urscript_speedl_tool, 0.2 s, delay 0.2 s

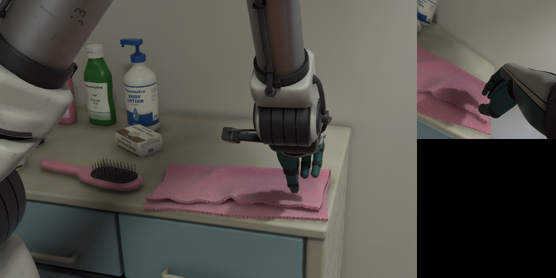R 126 413 822, 8 96 26, 30 -28 91, 19, tips 15 29 124, 21 64 125, 4 64 125, -13 64 122. Camera 1305, -1 38 92, 100 4 0

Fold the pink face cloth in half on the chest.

speedl(in_tool([0.002, -0.011, 0.061, 0.00, 0.00, 0.00]), a=5)
rq_move(164)
set_thumb([0.000, -0.005, 0.000])
set_index([0.000, 0.010, 0.000])
set_middle([0.000, 0.010, 0.000])
set_ring([0.000, 0.005, 0.000])
